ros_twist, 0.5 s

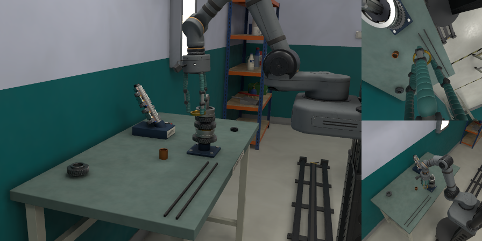R 495 28 222, -7 1 -100, -98 -18 7, 56. Base. Camera 116 1285 516, 32 -91 -25, -94 -34 2

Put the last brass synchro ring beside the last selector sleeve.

twist: {linear: {x: 0.018, y: -0.195, z: 0.120}, angular: {x: -0.01, y: -0.12, z: 0.00}}
gripper: {position: 0.046}
cmd_vel: {linear: {x: 0.000, y: 0.000}, angular: {z: 0.000}}
